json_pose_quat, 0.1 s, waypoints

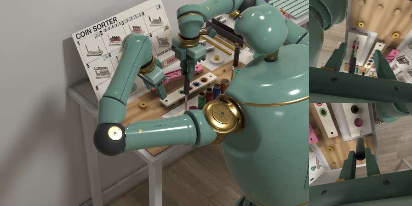R 370 119 225, 1 0 -100, -100 -1 -1, 19. L 373 249 218, 0 -34 -94, 100 0 0, 55. Base. Camera -605 1068 1241, 59 -49 -64, -64 -77 0
{"right": {"position": [0.370, 0.119, 0.225], "rotation": [0.002, -0.710, 0.704, -0.003], "gripper": 0.019}, "left": {"position": [0.373, 0.249, 0.218], "rotation": [0.122, 0.696, 0.697, -0.125], "gripper": 0.055}, "base": [0.000, 0.000, 0.000]}

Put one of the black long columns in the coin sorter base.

{"right": {"position": [0.370, 0.118, 0.215], "rotation": [0.001, -0.711, 0.703, 0.000], "gripper": 0.017}, "left": {"position": [0.373, 0.248, 0.218]}}
